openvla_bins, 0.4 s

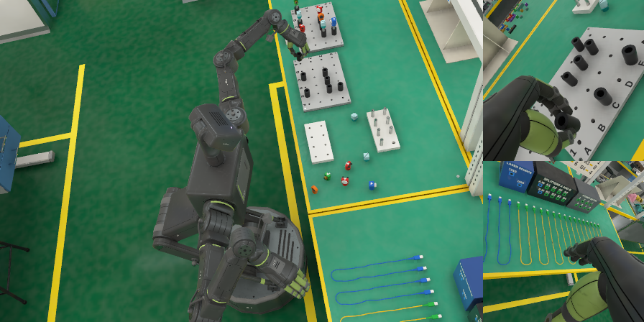R 139 346 1460, 19 53 83, 86 31 -40, 96, tips 15 -12 123, 21 106 124, 4 106 125, -13 107 122, -28 104 102. L 260 -483 2240, 19 54 82, -91 -21 35, 16, tips 15 -32 124, 23 -63 125, 6 -64 125, -10 -43 56, -22 -42 51. Camera 1750, -19 -53 -83

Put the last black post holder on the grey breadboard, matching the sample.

128 128 128 128 128 128 255 128 128 128 128 128 128 128 128 128 128 128 128 128 128 128 132 127 164 126 121 117 5 128 128 128 128 128 128 128 128 128 128 128 128 128 128 128
